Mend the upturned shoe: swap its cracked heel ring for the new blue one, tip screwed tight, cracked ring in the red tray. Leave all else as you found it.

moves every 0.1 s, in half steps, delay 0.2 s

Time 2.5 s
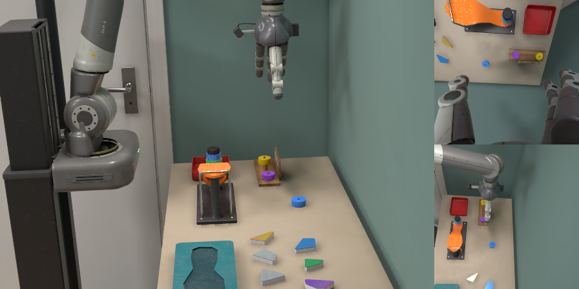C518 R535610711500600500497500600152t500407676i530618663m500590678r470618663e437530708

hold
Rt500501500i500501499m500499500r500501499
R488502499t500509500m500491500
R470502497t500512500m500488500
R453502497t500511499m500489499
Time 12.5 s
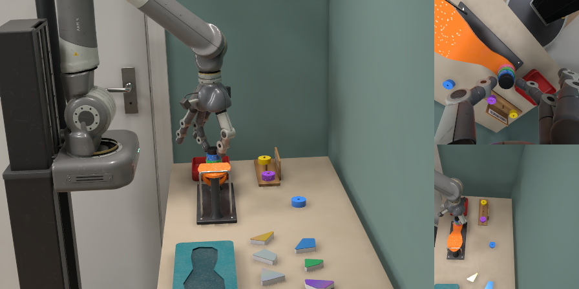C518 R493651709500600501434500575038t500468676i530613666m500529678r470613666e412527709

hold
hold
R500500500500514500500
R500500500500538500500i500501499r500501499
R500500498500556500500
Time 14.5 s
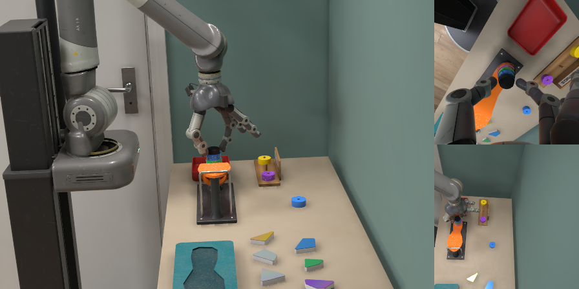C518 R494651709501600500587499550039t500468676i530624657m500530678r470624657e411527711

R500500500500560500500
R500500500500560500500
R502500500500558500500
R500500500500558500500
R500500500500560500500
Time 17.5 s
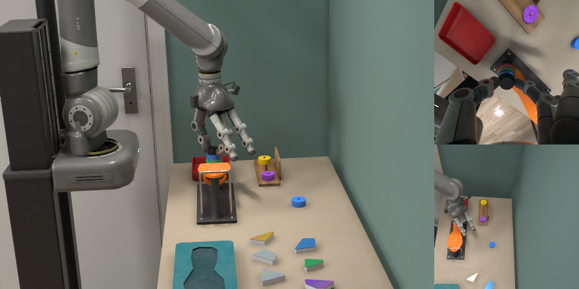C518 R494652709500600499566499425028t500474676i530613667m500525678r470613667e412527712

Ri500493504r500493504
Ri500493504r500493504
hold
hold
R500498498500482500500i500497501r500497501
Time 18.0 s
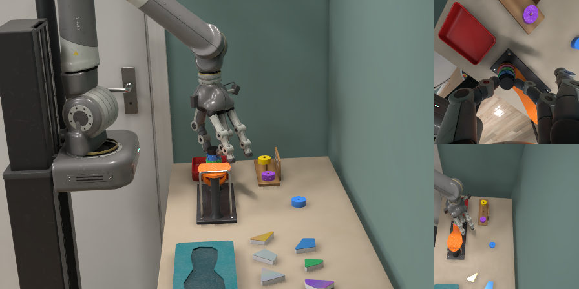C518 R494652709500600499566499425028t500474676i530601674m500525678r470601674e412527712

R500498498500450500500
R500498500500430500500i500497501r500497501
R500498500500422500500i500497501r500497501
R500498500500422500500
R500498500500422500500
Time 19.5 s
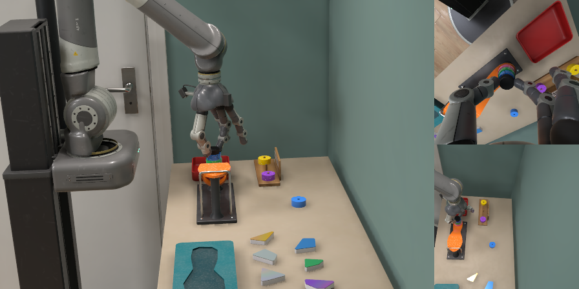C518 R493651709501600501550499586028t500474676i530595676m500525678r470595676e411527710

R502498500498422500500
R500498500498422500500
R500498500500422500500
R500498500500422500500
R502498500500422500500
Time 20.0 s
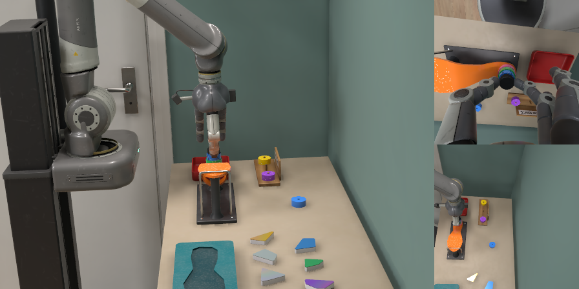C518 R493651709500600500478500597028t500474676i530595676m500525678r470595676e412527709

R500498500500440500500
R500498500500472500500
hold
hold
R500500500500500500500
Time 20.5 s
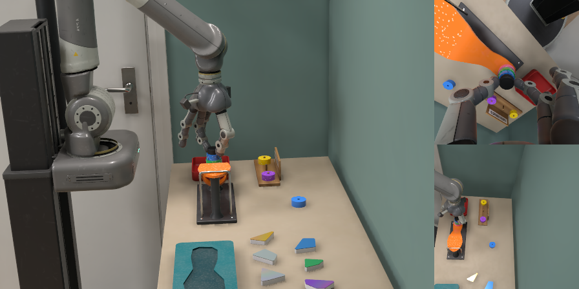C518 R493651709500600501433499575028t500474676i530595676m500525678r470595676e412527708

hold
R500498500
hold
R500496500
hold
R500500500
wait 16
R500500500t500505499m500493498
Rt500501500m500499500
Rt500499500m500501500
Rt500497500m500502500
Rt500496500m500503500
Rt500496500m500504500
Ri500505497m500503500r500505497
Ri500516491r500516491
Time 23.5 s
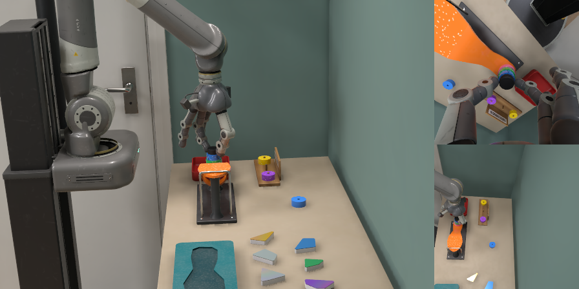C518 R493651709500600501433499575034t500470676i530595676m500528678r470595676e412527708

Ri500517491r500517491
Ri500520487r500520487
Ri500515489r500515489
Ri500510492r500510492
Ri500506495r500506495
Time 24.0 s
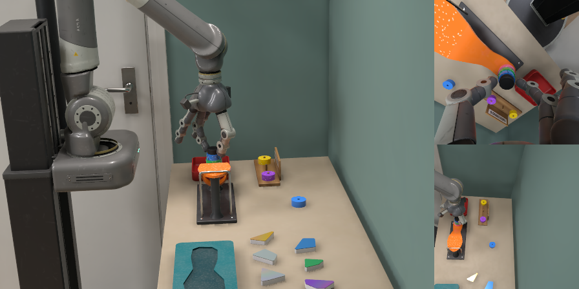C518 R493651709500600501433499575039t500468676i530616664m500530678r470616664e412527708

hold
hold
R500498500
hold
hold
hold
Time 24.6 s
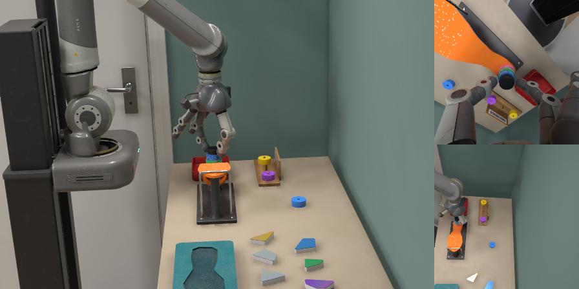C518 R493651709500600501433499575039t500468676i530624657m500530678r470624657e412527708

R500500500500514500500
R500500500500538500500
R500500500500556500500
R500500500500560500500
R500500500500560500500
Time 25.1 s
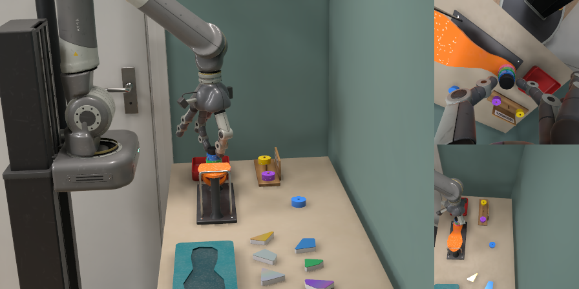C518 R493651709500600501449499586039t500468676i530624657m500530678r470624657e412527708

R500500500500560500500
R500500500500560500500
R500500500500560500500
R500500502500560500500
R500500500500560500500
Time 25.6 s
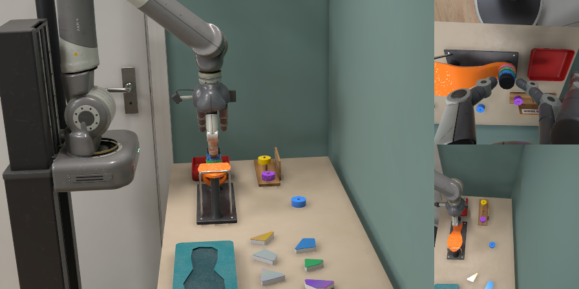C518 R493651709500600500511499599039t500468676i530624657m500530678r470624657e412527709

R500500498500560500500
R500500500502560500500
R500500500502560500500
R498498500500560500500
R498498500500560500500
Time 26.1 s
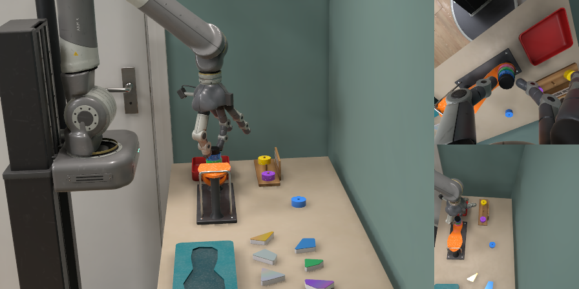C518 R494651709501600501564499577039t500468676i530624657m500530678r470624657e412527710

R500500500500558500500
R500500500500558500500
R500500500500560500500
R500500500500560500500
R500500500500560500500
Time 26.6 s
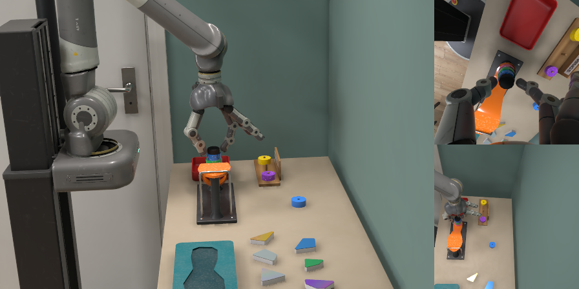C518 R494651709501600500594499535039t500468676i530624657m500530678r470624657e411527710

R500500500500560500500
R500500500500560500500
R500500502500560500500
R502500502500560500500
R500500500500560500500
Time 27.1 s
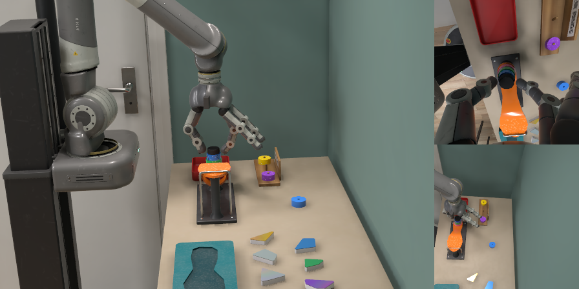C518 R494651709501600500596499472039t500468676i530624657m500530678r470624657e411527711

R500500498500560500500
R500500500500560498500
R500500500500546498500
R498500500500520500500
hold
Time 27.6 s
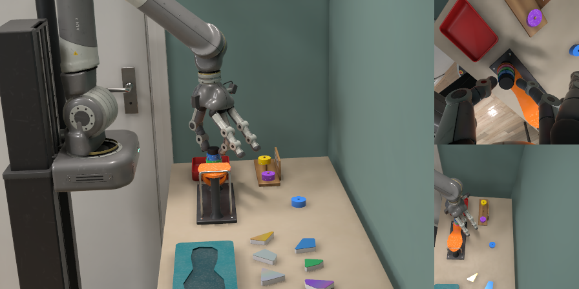C518 R494651709501600499568499426039t500468676i530624657m500530678r470624657e411527711

hold
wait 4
Rt500506500m500494500
hold
Rt500506500m500494500
Rt500506500m500498500
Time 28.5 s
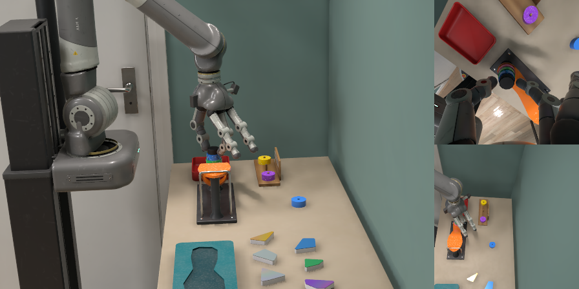C518 R494651709501600499567499425034t500470676i530624657m500527678r470624657e411527711

Rt500503498i500499501m500495498r500499501
Rt500506498i500495505m500490497r500495505
Rt500508497i500493506m500487496r500493506
Ri500492506m500487496r500492506
Rt500509497i500492506m500487496r500492506
Ri500492506r500492506
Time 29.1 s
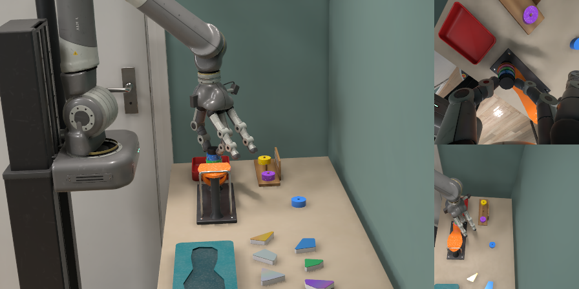C518 R494651709501600499567499425028t500473676i530620661m500525678r470620661e411527711

Ri500492505r500492505
Ri500492505r500492505
Ri500492505r500492505
Ri500492505r500492505
Ri500492504r500492504
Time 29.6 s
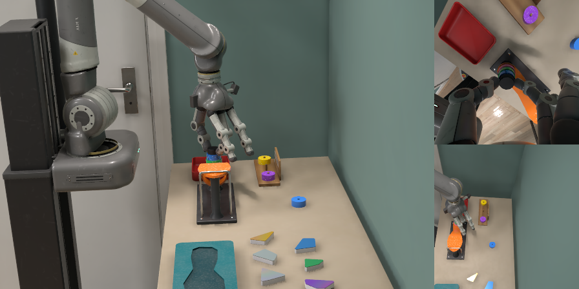C518 R494651709501600499567499426028t500474676i530607670m500525678r470607670e411527711

hold
hold
R500498500500484500500i500497501r500497501
R500498498500456500500
R500498498500436500500
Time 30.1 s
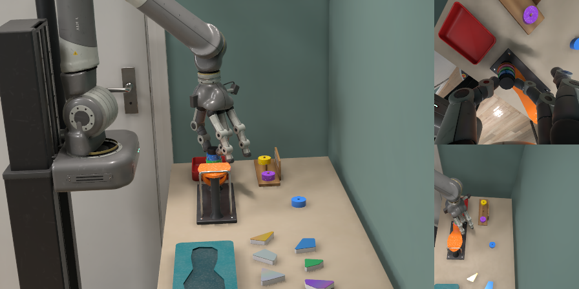C518 R494651709501600499568499427028t500474676i530597675m500525678r470597675e411527711

R500498500500430500500
R500498500500428500500
R500498498500428500500
R500498500500428500500
R500498500500430500500
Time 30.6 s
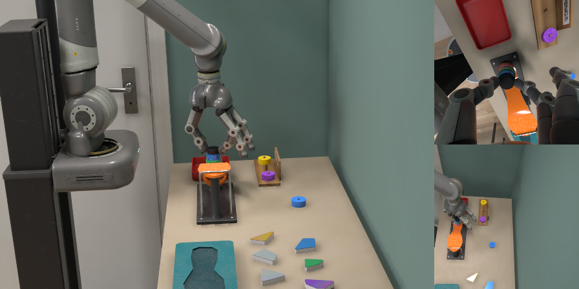C518 R494651709501600500598499480028t500474676i530595676m500525678r470595676e411527710

R500498498500430500500
R500498500500428500500
R500498500498428500500
R500498500498430500500
R500498500500430500500
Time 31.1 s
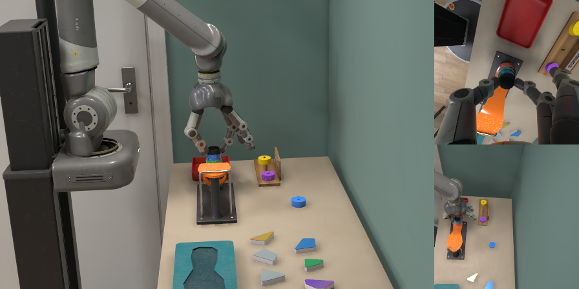C518 R494651709501600501589499546028t500474676i530595676m500525678r470595676e411527710

R500498498500430500500
R500498500500430500500
R500498500500428500500
R500498500500428500500
R500498500500430500500
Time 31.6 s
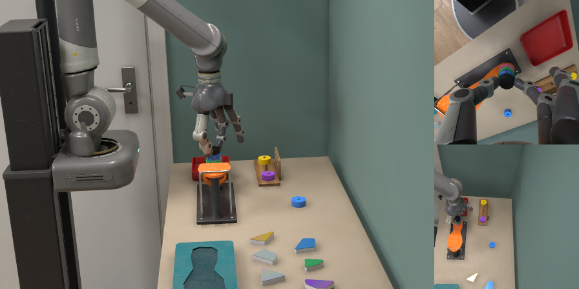C518 R493651709501600501540499592028t500474676i530595676m500525678r470595676e411527709

R500498500498446500500
R500498500498474500500
R500498500500494500500
hold
hold
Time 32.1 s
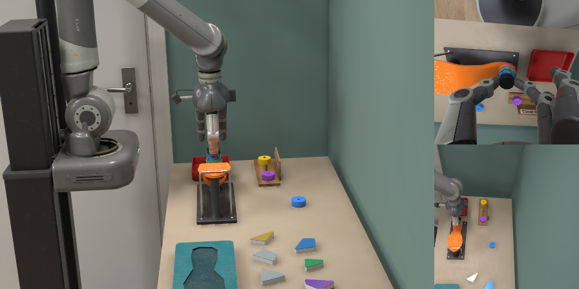C518 R493651709500600501495499600028t500474676i530595676m500525678r470595676e411527708

R500500500500500500500
R500498500
R500496500
R500496502
R500500500
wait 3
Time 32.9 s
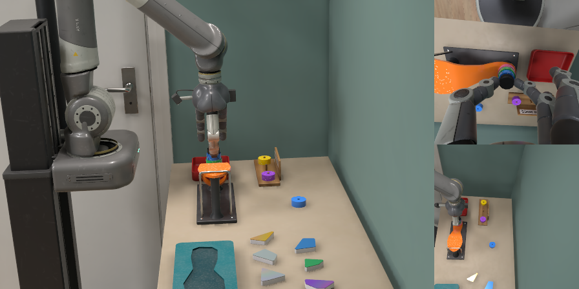C518 R493651709500600501495499600029t500473676i530595676m500526679r470595676e411527708

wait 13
Rt500505499m500492498
Rt500501500m500499500
Rt500499500m500501500
Rt500498500m500502500
Rt500496500m500503500
Rt500495500i500505497m500504500r500505497
Rt500497499i500516491r500516491
Ri500517491r500517491
Ri500520487r500520487
Ri500514490m500500499r500514490
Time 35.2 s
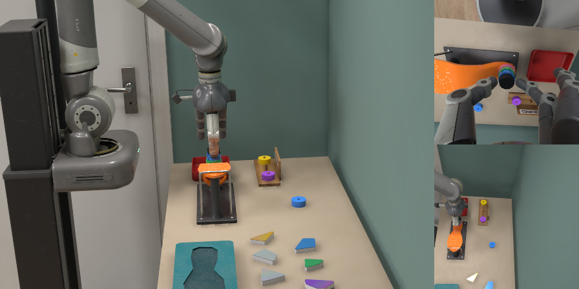C518 R493651709500600501495499600039t500468676i530608669m500530679r470608669e411527708

Ri500510492r500510492
hold
Ri500503497r500503497
hold
hold
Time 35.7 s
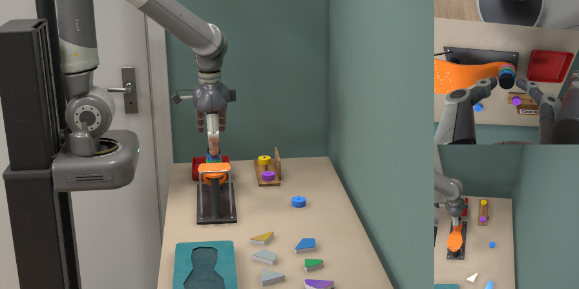C518 R493651709500600501495499600039t500468675i530624657m500530678r470624657e411527708

Rt500504500m500496500
hold
Rt500504500m500496500
Rt500504500m500496500
Rt500504500m500496500
Rt500501500m500498500
Rt500503499i500497503m500494498r500497503
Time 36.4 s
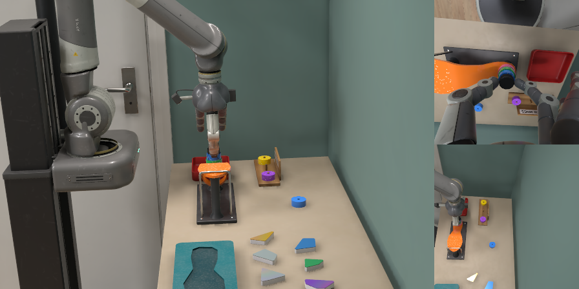C518 R493651709500600501495499600030t500473676i530624657m500526678r470624657e411527708

Rt500506498i500494505m500489496r500494505
Ri500493506m500489496r500493506
Rt500507498i500492506m500488497r500492506
Ri500492506r500492506
Ri500492506r500492505
Ri500492505r500492505
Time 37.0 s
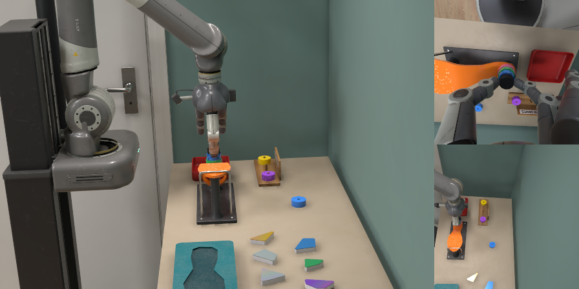C518 R493651709500600501495499600028t500473675i530615665m500524678r470615665e411527708

R500500500i500492505r500492505
Ri500492505r500492505
Ri500492505r500492505
Ri500491504r500491504
Ri500494503r500492504
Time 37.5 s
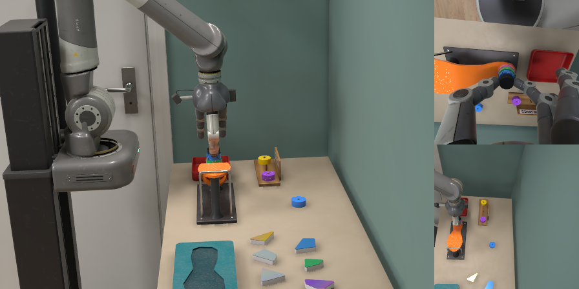C518 R493651709500600501495499600028t500473675i530602673m500524678r470602672e411527708

Ri500495502
hold
hold
R500500500500494500500
R500500500500484500500
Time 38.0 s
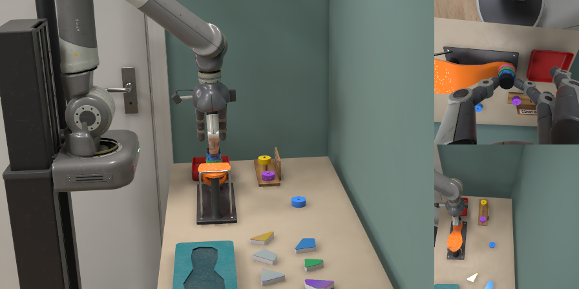C518 R493651709500600501495499600028t500473675i530595676m500524678r470595676e411527708

R500500500500474500500
R500500500500470500500
R500500500500470500500
R500500500500470500500
R500500500500470500500
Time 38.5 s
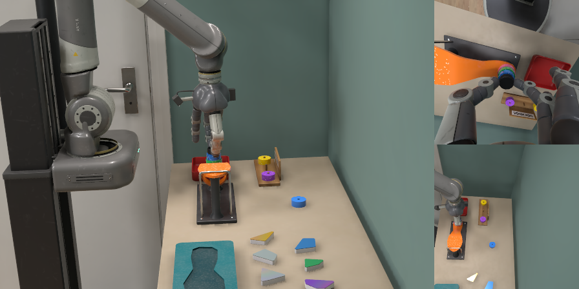C518 R493651709500600501472499596028t500473675i530595676m500524678r470595676e411527708

R500500500500470500500
R500500500500470500500
R500500500500470500500
R500500500500470500500
R500500500500470500500
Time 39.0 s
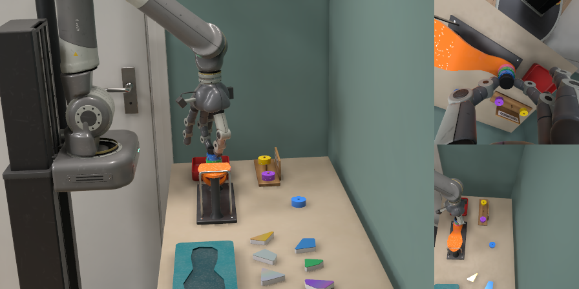C518 R493651709500600501448499586028t500473675i530595676m500524678r470595676e412527708

R500500500500474500500
R500500500500486500500
hold
hold
Rt500504499m500493498
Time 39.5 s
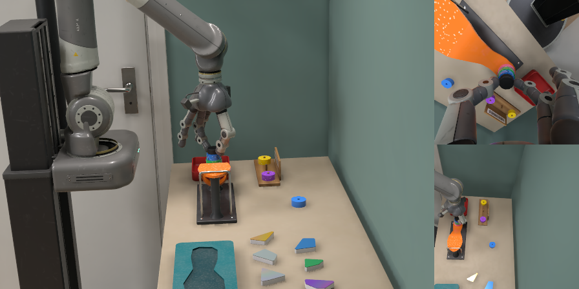C518 R493651709500600501432499573031t500472676i530595676m500526678r470595676e412527708

Rt500501500m500499500
Rt500499500m500501500
Rt500497500m500502500
Rt500496500m500503500
Rm500503500
Ri500507497m500503500r500507497
Ri500518490r500517491
Rt500499500i500520489r500517490
Ri500518488m500501500r500516489
Ri500512490r500514489
Ri500505496r500511491
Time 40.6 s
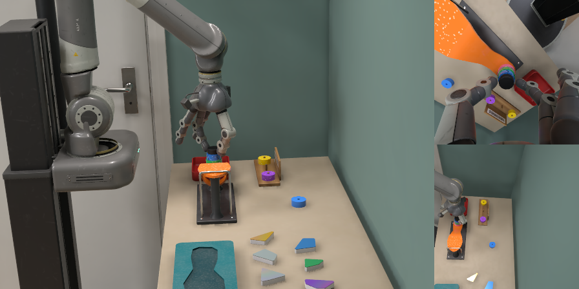C518 R493651709500600501432499573038t500468676i530614666m500530678r470611668e412527708

Ri500503497r500507494
Ri500504497r500504497
Ri500505496
R500500500500508500500i500505496
R500500500500532500500i500505496
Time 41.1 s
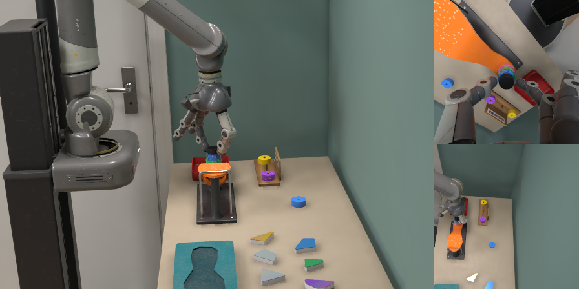C518 R493651709500600501432499573039t500468676i530618663m500530678r470625657e412527708

R500500500500554500500i500503497
R500500500500560500500
R500500500500560500500
R500500498500560500500
R500500500500560500500
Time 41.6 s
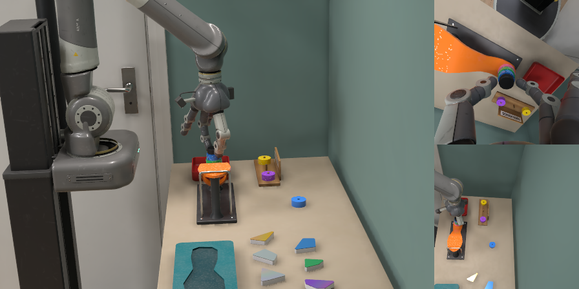C518 R493651709500600501466499594039t500468676i530624657m500530678r470625657e412527708

R498500500500560500500
R498500500500560500500
R500498500500560500500
R500500500500560500500
R500500500500560500500
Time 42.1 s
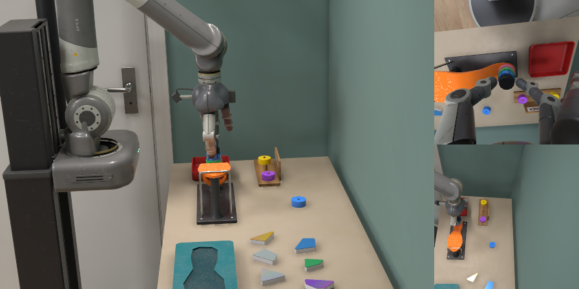C518 R493651709501600501524499597039t500468676i530625657m500530678r470625657e411527709

R500500500500560500500
R500500500500558500500
R500500500502558500500
R500500498502560500500
R500500498500560500500
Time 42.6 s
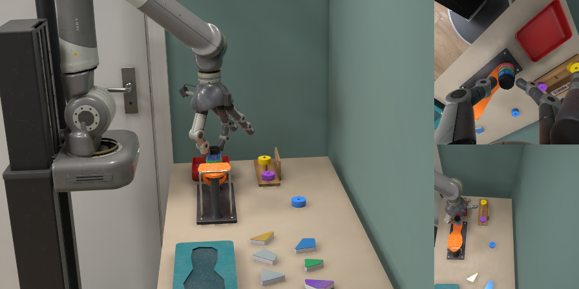C518 R494651709501600500569499573039t500468676i530625657m500530678r470625657e411527709

R500500502500560500500
R500500502500560500500
R500500500500560500500
R500500500500560500500
R500500500500560500500
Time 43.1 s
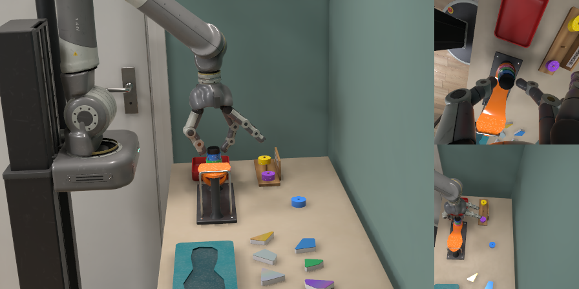C518 R494651709501600500599499517039t500468676i530625657m500530678r470625657e411527710

R500500500500560500500
R500500500500560500500
R500500500500560500500
R500498500500560500500
R500498500500560500500
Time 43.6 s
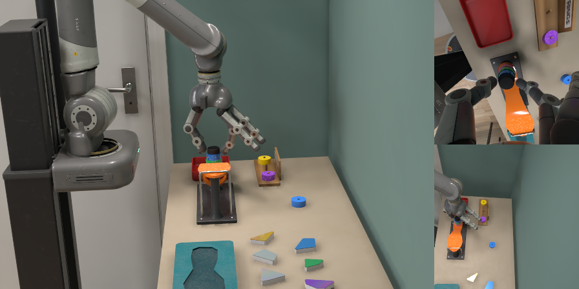C518 R494651709501600499592499460039t500468676i530625657m500530678r470625657e411527710

R500500500500550500500
R500500500500526500500
R500500500
hold
hold
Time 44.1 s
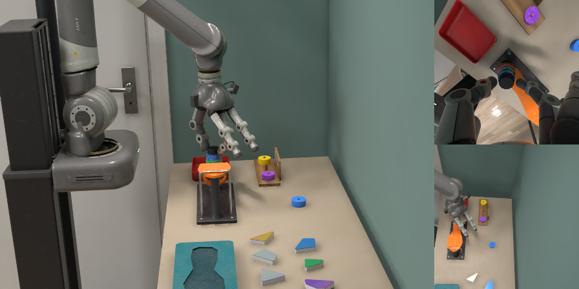C518 R494651708500600499568499427039t500468676i530625657m500530678r470625657e411527711

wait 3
Rt500505500m500494500
hold
Rt500505500m500494500
Rt500505500m500494500
Rt500502500i500499501m500497499
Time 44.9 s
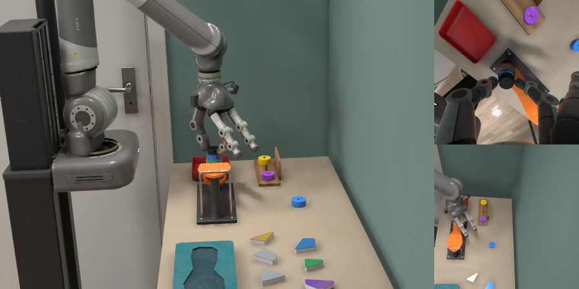C518 R494651708500600499568499427031t500472676i530625657m500526679r470625657e411527711

Rt500504498i500496503m500492497r500496503
Rt500507497i500493506m500488495r500493506
Ri500492506m500488496r500492506
Rt500508498i500492506m500487496r500492506
Ri500492506r500492506
Ri500492505r500492505
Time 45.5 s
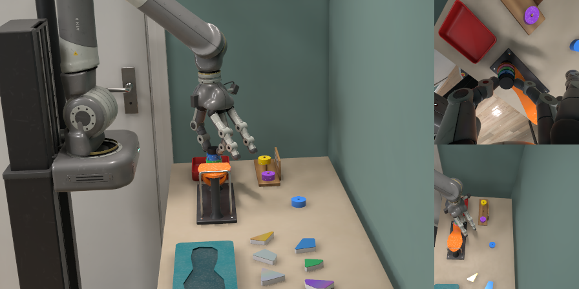C518 R494651708500600499568499427028t500473675i530616664m500524678r470616664e411527711

Ri500492505r500492505
Ri500492505r500492505
Ri500492505r500492505
Ri500492505r500492505
Ri500492504r500491504
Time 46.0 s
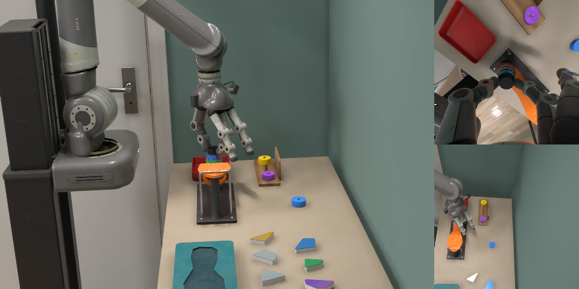C518 R494651708500600499568499427028t500473676i530604672m500524678r470604672e411527711

hold
hold
R500500500500488500500i500498501r500499501
R500500500500458500500
R500500500500432500500
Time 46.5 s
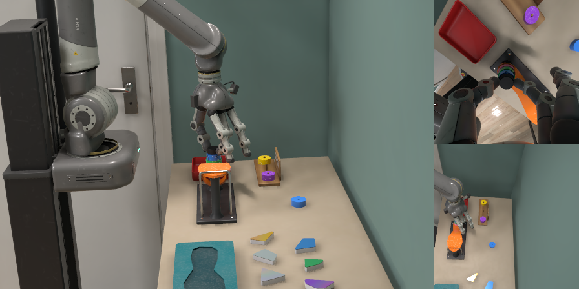C518 R494651708501600499571499430028t500473676i530596676m500524678r470595676e411527711

R500500500500422500500
R500500500500422500500
R500500500500422500500
R500500500500422500500
R500500500500422500500
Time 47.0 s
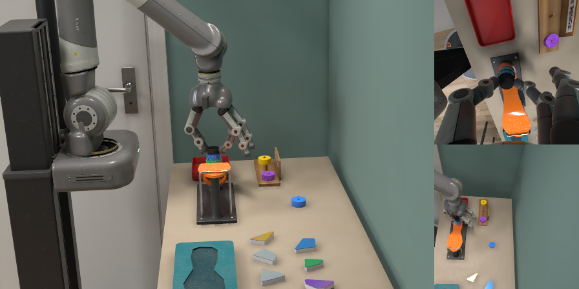C518 R494651709501600500600499493028t500473676i530595676m500524678r470595676e411527710

R500498500500422500500
R500498500500422500500
R500500500500422500500
R500500500500422500500
R500500500500422500500
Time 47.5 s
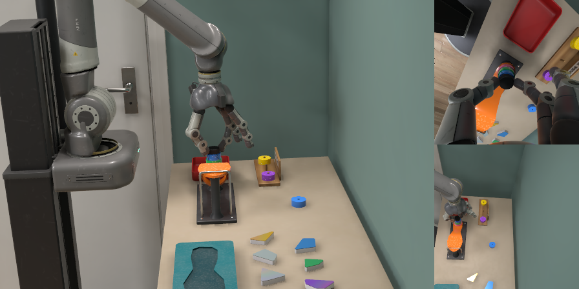C518 R494651709501600501583499556028t500473676i530595676m500524678r470595676e411527709

R498500500500422500500
R500500500500424500500
R500500500500424500500
R500500500500422500500
R498500500500422500500
